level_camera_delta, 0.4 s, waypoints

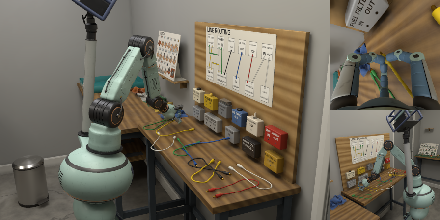R 66 674 1991, 54 62 56, -43 78 -45, 7, tips 0 -9 130, 13 4 132, -12 4 133. Base. Camera 714, -1 29 96, 100 2 0

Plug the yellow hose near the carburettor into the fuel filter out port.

R500497500500500501493t500499502i485499490m515498489 B500500500
